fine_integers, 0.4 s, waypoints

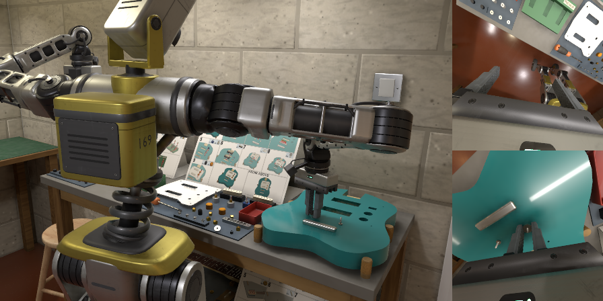R 326 -365 66, 0 0 -100, 53 85 0, 17. L 305 371 322, 0 0 -100, 0 -100 0, 110. Base. Camera -687 -487 503, 90 34 -26, 36 -93 1
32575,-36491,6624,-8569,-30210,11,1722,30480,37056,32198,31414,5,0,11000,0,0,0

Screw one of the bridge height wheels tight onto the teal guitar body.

32591,-36514,6637,-20688,-23617,6,0,30474,37053,32200,31414,5,0,11000,-1,0,-2
